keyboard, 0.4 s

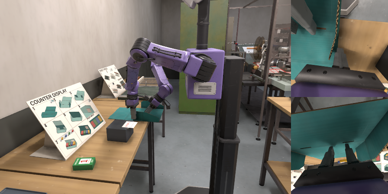R -7 465 1262, -63 77 10, -15 0 -99, 36. L -89 463 1184, 1 100 0, -29 0 -96, 0. Base. Camera 1374, -1 27 96, 100 3 0

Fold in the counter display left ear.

R> d3 r2 w5 z2 L> f1 s2 i1 q15 l1
